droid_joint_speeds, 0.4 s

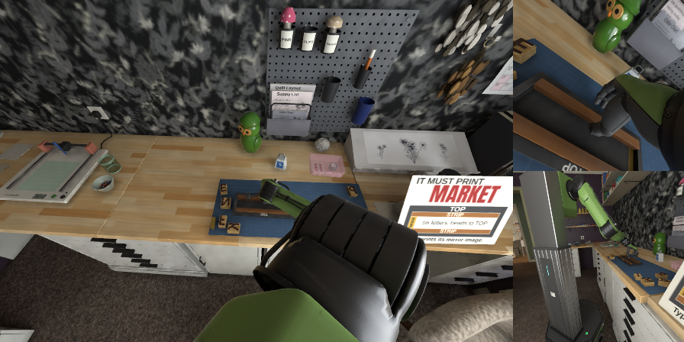R joints -13 35 95 -62 64, 391 -439 781, 0 -1 -100, 64 -77 1, 42, tips 15 18 125, 24 75 126, 7 76 125, -10 40 66. Torso joints 779. Base. Head -48 50. Camera 102 -58 1530, 43 -48 -77, -74 -67 0

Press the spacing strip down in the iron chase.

[0.05, -0.03, -0.03, 0.00, -0.04, 0.57, 0.000, 0.000, 0.000, 0.000, 0.000, 0.000, 0.000, 0.000, 0.000, 0.000, 0.000, 0.000, 0.000, 0.000, 0.000, 0.000, 0.00, 0.00]
